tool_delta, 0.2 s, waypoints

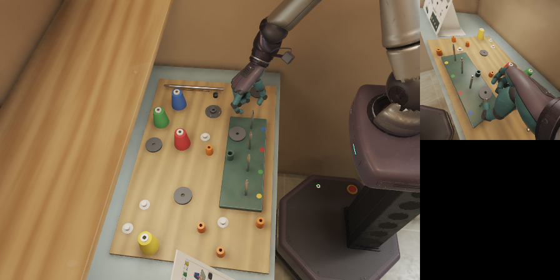R 82 819 651, 15 95 -27, -88 0 -48, 32, tips 14 15 113, 15 80 114, 6 44 74, -10 40 66, -21 39 60. Base. Camera 1758, -4 83 55, 100 5 0

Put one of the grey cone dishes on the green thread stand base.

R501516494506500481505t499496501i500503501m500500500r500500500l500500500 B500500500
